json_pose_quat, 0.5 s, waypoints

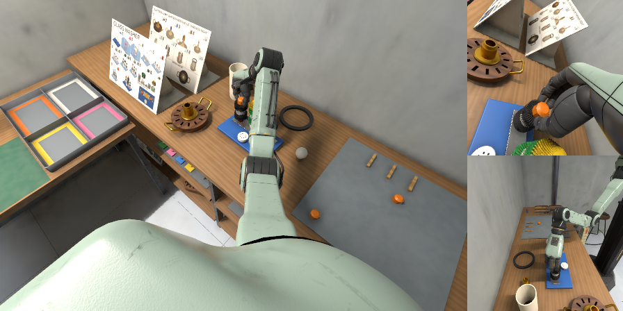R 630 492 155, 0 0 -100, 39 92 0, 27, tips 19 33 148, 31 79 150, 8 79 150, -13 48 79. Base. Camera 84 48 767, 42 38 -83, 67 -74 0
{"arm": {"position": [0.630, 0.492, 0.155], "rotation": [0.001, 0.201, 0.980, 0.000], "gripper": 0.027, "thumb": [0.019, 0.033, 0.148], "index": [0.031, 0.079, 0.150], "middle": [0.008, 0.079, 0.150], "ring": [-0.013, 0.048, 0.079]}, "base": [0.000, 0.000, 0.000]}

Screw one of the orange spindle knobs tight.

{"arm": {"position": [0.629, 0.493, 0.155], "rotation": [0.001, 0.538, 0.843, -0.001], "gripper": 0.009, "thumb": [0.021, 0.045, 0.146], "index": [0.030, 0.072, 0.148], "middle": [0.007, 0.072, 0.147], "ring": [-0.013, 0.049, 0.073]}}
